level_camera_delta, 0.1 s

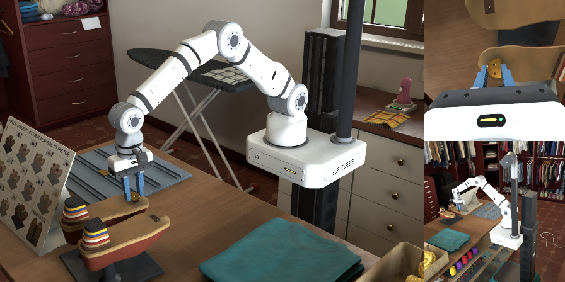R -226 652 1124, 0 100 1, -80 0 -59, 28. Base. Camera 806, -1 41 91, 100 2 0

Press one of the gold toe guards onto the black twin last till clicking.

R501486500500500500472
